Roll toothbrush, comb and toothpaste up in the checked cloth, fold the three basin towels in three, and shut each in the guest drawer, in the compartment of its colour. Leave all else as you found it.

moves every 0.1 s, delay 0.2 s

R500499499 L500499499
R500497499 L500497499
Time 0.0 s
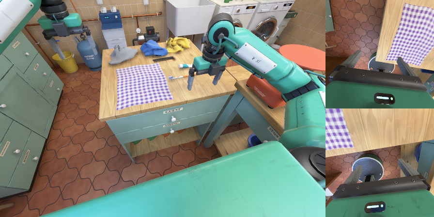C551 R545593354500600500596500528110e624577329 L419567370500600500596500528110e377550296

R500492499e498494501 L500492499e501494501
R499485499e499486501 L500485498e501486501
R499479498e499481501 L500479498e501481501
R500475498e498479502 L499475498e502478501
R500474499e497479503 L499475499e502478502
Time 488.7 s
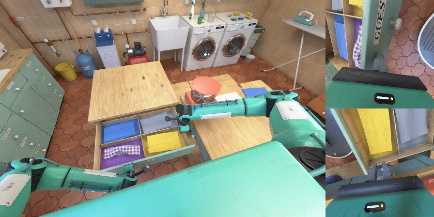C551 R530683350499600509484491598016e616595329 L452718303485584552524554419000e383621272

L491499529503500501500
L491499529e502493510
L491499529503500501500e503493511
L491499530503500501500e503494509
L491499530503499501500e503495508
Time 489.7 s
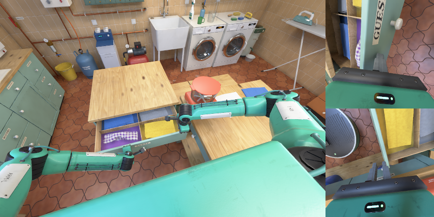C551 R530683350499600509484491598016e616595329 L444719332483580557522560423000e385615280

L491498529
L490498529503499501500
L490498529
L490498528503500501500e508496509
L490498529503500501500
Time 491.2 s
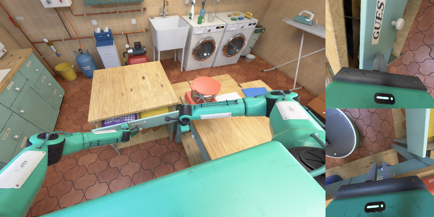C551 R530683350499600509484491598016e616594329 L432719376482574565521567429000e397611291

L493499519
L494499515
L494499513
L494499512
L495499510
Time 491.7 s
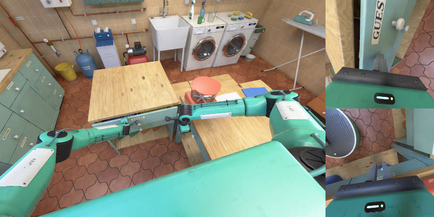C551 R530683350499600509484491598016e616595329 L429719386481573566520568430000e403612294

L496499506
L497499503
hold
hold
hold
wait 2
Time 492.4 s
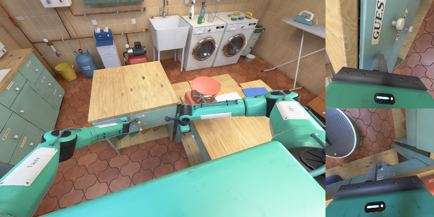C551 R530683350499600509484491598016e616594329 L428719389481573566520569430000e406613295

L497499502
L497499504
L496499505
L496499506
L496499506
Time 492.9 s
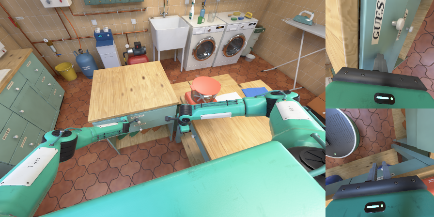C551 R530683350499600509484491598016e616594329 L428719390481573566520569430000e407613295

L496499506
L496499505
L497499504
hold
hold
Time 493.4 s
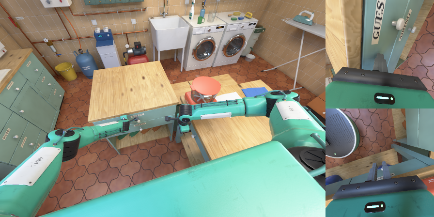C551 R530683350499600509484491598016e616595329 L427719393481573566520569430000e409613296

hold
L500496489
L503492475e476491495
L506491465e472490493
L506490466e476493492
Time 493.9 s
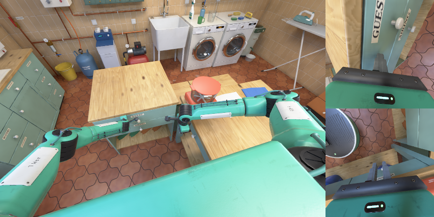C551 R530683350499600508484491598016e616594328 L427718389480573566520569430000e407613295

L504493478
hold
L501500499
hold
hold
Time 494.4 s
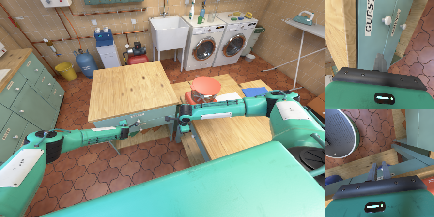C551 R530683350499600509484491598016e616594329 L429714379480572566521569431000e396609292

hold
L499499498
L499499498
hold
hold
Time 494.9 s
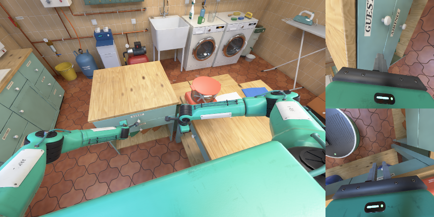C551 R530683350499600509484491598016e616594329 L430715379480572566520569431000e397609292

R500499498500500500540 L500494490499500499540
R500499497500500500540 L502488481497500499540
R501499495500500500540 L503481470495500499540
R501499493500500500539 L505476462493500498540e474477496
R501498493 L505474458492500497540e474475496
R501498493 L505474459492500497500e476476495
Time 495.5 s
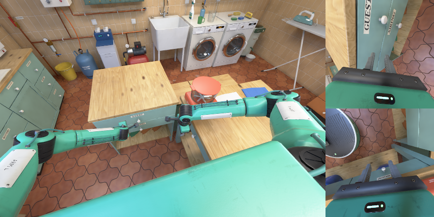C551 R531683349499600508484492598059e617594328 L431710371481575563521566428040e390605290

R502499493 L505474458492500498500
R502500494 L505475459492500498500
R501500495 L505480467493500498500
R500499496 L503485477495500499500
R500499497 L501492488
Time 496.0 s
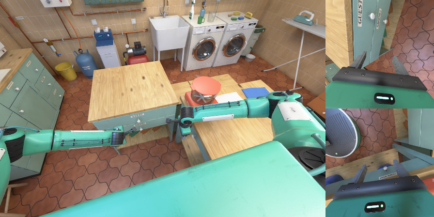C551 R532683346499600508484492598080e618594327 L434697349485584552524554419080e376593287

hold
hold
hold
R500499499 L500499499
hold
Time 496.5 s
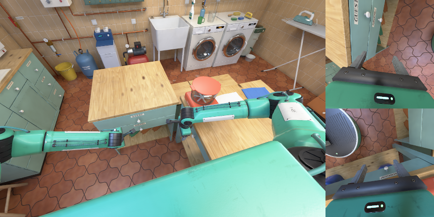C551 R532683345499600508485492598080e618595327 L434693344486587548525550417080e374591285

hold
hold
hold
hold
hold
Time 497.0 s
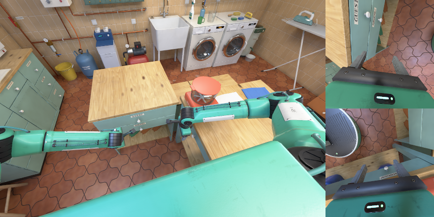C551 R532683345499600508484492598080e618595327 L434693344486587548525550417080e374591285

hold
hold
hold
hold
hold
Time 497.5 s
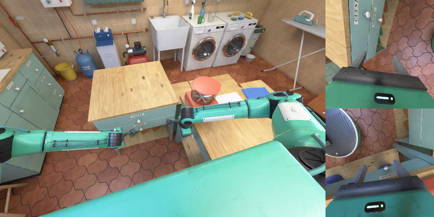C551 R532683345499600508484492598080e618595327 L434693344486587548525550417080e374591285

done
